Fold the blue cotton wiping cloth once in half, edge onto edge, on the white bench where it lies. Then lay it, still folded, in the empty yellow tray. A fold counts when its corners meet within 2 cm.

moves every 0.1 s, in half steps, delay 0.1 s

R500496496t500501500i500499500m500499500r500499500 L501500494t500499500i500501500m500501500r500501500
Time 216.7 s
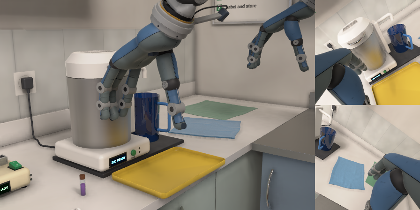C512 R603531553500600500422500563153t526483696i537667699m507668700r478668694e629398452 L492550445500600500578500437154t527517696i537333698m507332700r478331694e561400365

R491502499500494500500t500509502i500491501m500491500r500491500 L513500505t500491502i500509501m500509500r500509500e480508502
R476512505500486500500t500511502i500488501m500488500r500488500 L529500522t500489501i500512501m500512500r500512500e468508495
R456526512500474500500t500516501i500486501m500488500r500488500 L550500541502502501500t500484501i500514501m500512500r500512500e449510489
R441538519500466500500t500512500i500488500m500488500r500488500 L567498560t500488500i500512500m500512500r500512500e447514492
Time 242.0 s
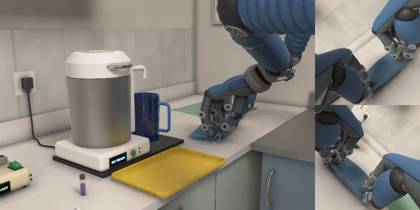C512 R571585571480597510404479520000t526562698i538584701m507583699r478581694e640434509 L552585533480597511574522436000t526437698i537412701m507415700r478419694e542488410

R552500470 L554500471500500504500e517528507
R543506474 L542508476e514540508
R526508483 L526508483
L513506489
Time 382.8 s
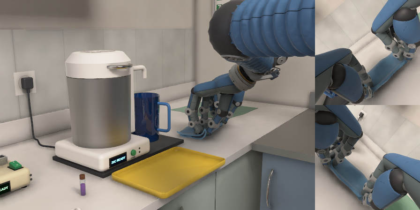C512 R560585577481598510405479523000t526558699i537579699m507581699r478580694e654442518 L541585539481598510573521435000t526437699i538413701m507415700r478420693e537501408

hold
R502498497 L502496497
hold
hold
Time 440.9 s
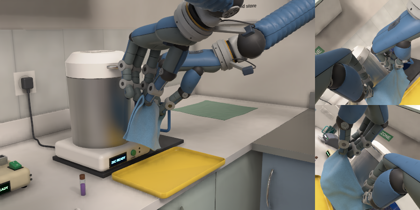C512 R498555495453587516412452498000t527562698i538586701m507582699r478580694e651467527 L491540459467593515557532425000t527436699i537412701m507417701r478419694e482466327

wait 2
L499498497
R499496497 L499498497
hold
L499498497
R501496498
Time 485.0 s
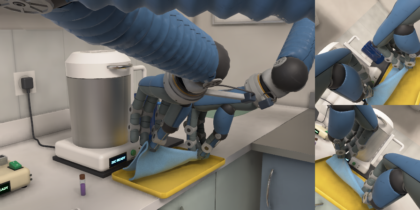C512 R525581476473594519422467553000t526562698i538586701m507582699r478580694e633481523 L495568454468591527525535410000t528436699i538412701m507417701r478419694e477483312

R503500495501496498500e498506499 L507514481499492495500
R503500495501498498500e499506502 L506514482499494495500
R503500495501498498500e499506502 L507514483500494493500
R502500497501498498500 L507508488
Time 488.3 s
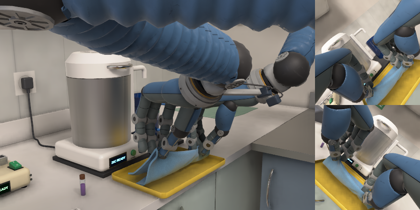C512 R525578476474594520416467543000t526562698i538586701m507582699r478580694e636477524 L500569446473593524544534417000t527436699i538412701m507417701r478419694e477485312

R485460530502494504500 L490452529505496507500
R485464530502492504500 L490454529504498509500
R486466531502492504500 L491454532504498509500
R485466530504492505500 L493452533504498509500
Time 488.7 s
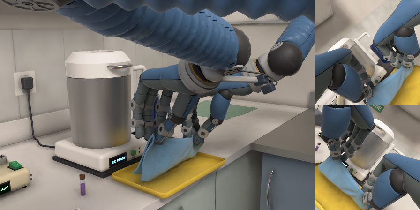C512 R522572481472594520415466539000t526562698i538586701m507582699r478580694e642472525 L498561451470592525544537418000t527436699i538412701m507417701r478419694e477482316

R485468530504492505500e527496509 L490454533506498510500
R483472529504490505500 L488456532506500510500
R480476530505488503500 L485458533506500513500e504496528
R477478531505486503500 L483460534506500513500e501500522
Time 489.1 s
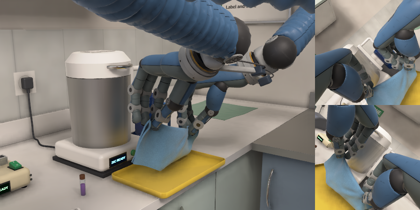C512 R519567487469593520413463533000t526562698i538586701m507582699r478580694e648470526 L495553458464589527543541420000t527436699i538412701m507417701r478419694e478478321

R474482529506484501500 L482466531506500513500
R470486527508484502500 L478474526507500511500
R465490524510484503500 L477484519508500510500
R460494521510486503500 L475494511509500508500
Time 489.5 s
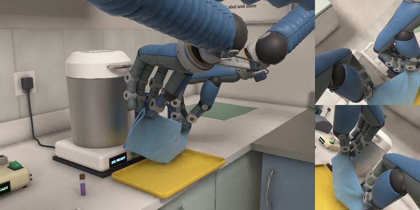C512 R514564492466592521411462524000t526562698i538586701m507582699r478580694e650468527 L492548464458586530539547421000t527436699i538412701m507417701r478419694e479478324

R459494515510486503500 L472502504
R461496512508490502500 L469510498
R470496503503496502500e477514496 L465520493499500497500
R480494495501502503500e477514496 L465530489497502494500
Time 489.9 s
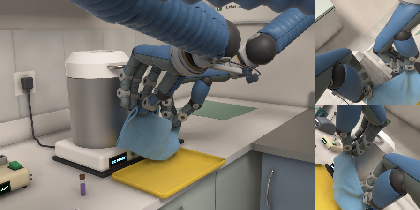C512 R508564495464591523410460516000t527562698i538586701m507582699r478580694e648467526 L487548465456584532538550422000t527436699i538412701m506417701r478419694e478479323

R487494490496506502500 L465532489494502490500
R491494488496508502500 L472530488493504492500
L482518492
hold
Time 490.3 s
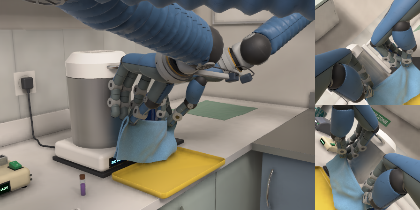C512 R504563495464591522410460519000t526562698i538586701m507582699r478580694e644468525 L481555464460587529539545420000t527436699i538412701m507417701r478419694e478481318

L502500497501500498500
hold
hold
L503496499
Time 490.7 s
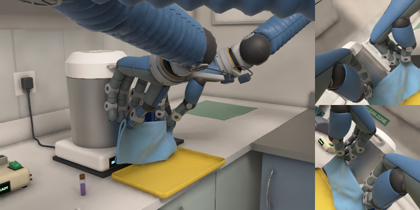C512 R504563494464591523411460520000t526562698i538586701m507582699r478580694e644468525 L480555463461587530540545420000t527436699i538412701m507417701r478419694e478481318

hold
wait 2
R507496492497504501500 L504498493498498499500
R514496485496506500500 L508500486499498497500
R518496478496508500500 L512502484499498495500
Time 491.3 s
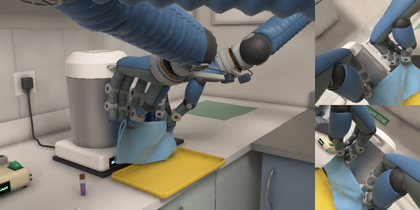C512 R504563494464591522411460521000t526562698i538586701m507582699r478580694e644468525 L481556463461588529540544420000t527436699i538412701m507417701r478419694e478481318

R519498476497508498500 L514502480499498495500
R519498476495510497500 L511502481497498494500
R518498478495510497500 L511502481497496494500
R518498478495510497500 L511502481498496492500
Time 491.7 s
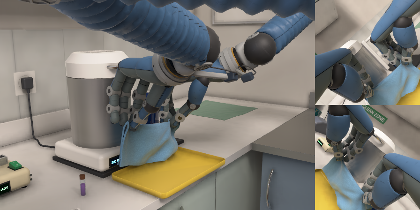C512 R507563490466592521412461527000t526562698i538586701m507582699r478580694e643467524 L482556460464589528543542420000t527436699i538412701m507417701r478419694e478480316

R518498478496508495500 L512502484
R515498483 L510500487
R508496491e493508500
Re496510502 L502498497498500499500
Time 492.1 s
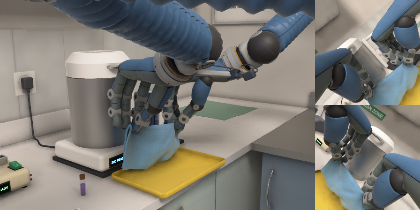C512 R510564487468593521413463531000t526562698i538586701m507582699r478580694e641467524 L484557457466590527545541420000t527436699i538412701m507417701r478419694e478481315

R503498499500500500500
hold
R503498499
hold
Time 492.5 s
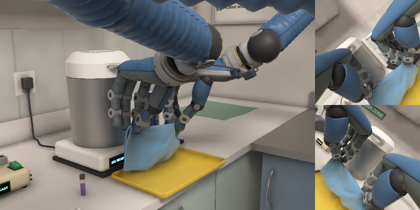C512 R510564487469593521412463532000t526562698i538586701m507582699r478580694e642468524 L484558457467591526545540420000t527436699i538412701m507417701r478419694e478480315

hold
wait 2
R506500494498502499500 L505504496499498497500
R511502490498504499500 L508512493
R515504486499506497500 L511518490498500496500
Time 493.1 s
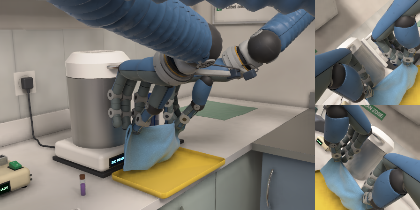C512 R510564487469593521413463532000t526562698i538586701m507582699r478580694e641468524 L484558457467591526545540420000t527436699i538412701m507417701r478419694e478480315

R518504485499506497500 L512518488498500496500
R518506485499506497500 L513518486498500496500
R517506487498506499500 L515516486499500495500
R517508487498506499500 L517516487499500495500
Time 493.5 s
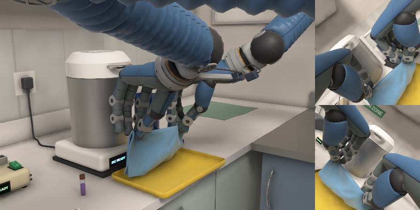C512 R513565485470593521413465535000t526561698i538586701m507582699r478580694e640468523 L486561455469592525547537420000t527436699i538412701m507417701r478419694e477482314

R515510486 L517516487
R515510486498504499500 L517516487498500496500
R515512486499504497500 L515516486
R515512486 L515514486
